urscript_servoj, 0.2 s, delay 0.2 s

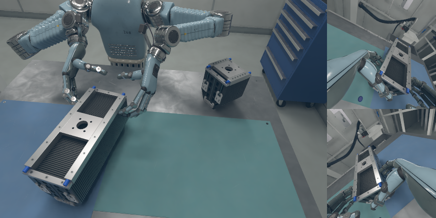R joints 77 48 -40 125 42 -91 148, 597 12 170, 29 86 -42, 79 -46 -41, 108, tips 16 23 126, 28 154 128, 7 155 128, -11 156 122, -28 156 103. L joints 77 85 -52 116 79 -46 111, 616 124 167, 2 -89 -46, -89 -23 40, 108, tips 16 -23 126, 29 -155 127, 7 -155 127, -11 -156 122, -28 -156 103. Torso joints 255. Camera 1103 283 622, -69 -3 -72, -8 100 3
servoj([1.3496, 0.8385, -0.7020, 2.1853, 0.7250, -1.5938, 2.5784]) # right
rq_move(0) # right
set_thumb([0.016, 0.023, 0.126]) # right
set_index([0.028, 0.154, 0.128]) # right
set_middle([0.007, 0.155, 0.128]) # right
set_ring([-0.011, 0.156, 0.122]) # right
set_little([-0.028, 0.156, 0.103]) # right
servoj([1.3523, 1.4866, -0.8996, 2.0233, 1.3816, -0.7980, 1.9307]) # left
rq_move(0) # left
set_thumb([0.016, -0.023, 0.126]) # left
set_index([0.029, -0.155, 0.127]) # left
set_middle([0.007, -0.155, 0.127]) # left
set_ring([-0.011, -0.156, 0.122]) # left
set_little([-0.028, -0.156, 0.103]) # left
set_torso([0.255])

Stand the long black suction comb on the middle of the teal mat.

servoj([1.3125, 0.8792, -0.6697, 2.2124, 0.7565, -1.5614, 2.5496]) # right
rq_move(23) # right
set_index([0.031, 0.121, 0.135]) # right
set_middle([0.007, 0.154, 0.127]) # right
servoj([1.3291, 1.5044, -0.8890, 1.9910, 1.4354, -0.7683, 1.8349]) # left
rq_move(19) # left
set_index([0.032, -0.124, 0.135]) # left
